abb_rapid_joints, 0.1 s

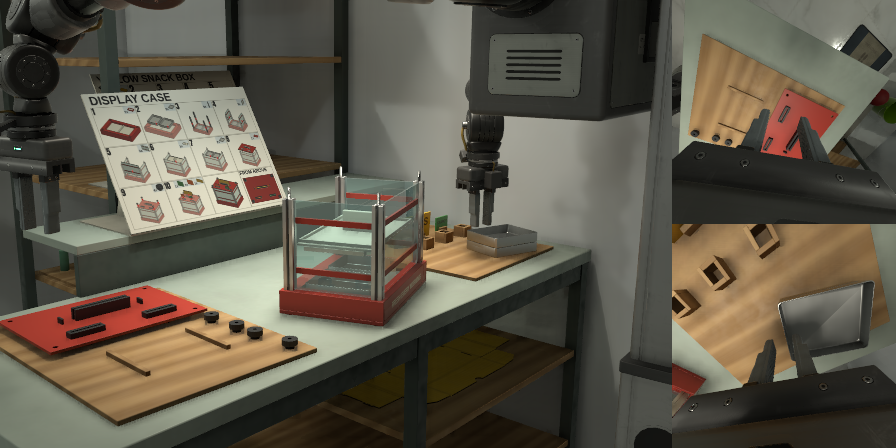R joints 82 58 -119 98 -54 -9 -31, 435 -450 84, 0 0 -100, -36 -93 0, 25. L joints 94 34 -125 46 -68 25 23, 633 482 216, 0 0 -100, 99 11 0, 40. Torso joints 909. Base. Camera -358 1064 454, 61 -76 -22, -78 -62 0
T_ROB_R: MoveAbsJ [81.8,58.2,-119.4,97.8,-54.3,-8.8,-31.2], vmax, fine, tool0;
T_ROB_R: g_MoveTo 24.5;
T_ROB_L: MoveAbsJ [94.4,33.8,-125.1,46.3,-67.6,24.8,22.7], vmax, fine, tool0;
T_ROB_L: g_MoveTo 40.2;
Set_torso [909.3];
Set_base [0.0,0.0,0.0];

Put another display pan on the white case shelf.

T_ROB_R: MoveAbsJ [80.0,58.0,-119.4,96.6,-52.7,-9.3,-31.4], vmax, fine, tool0;
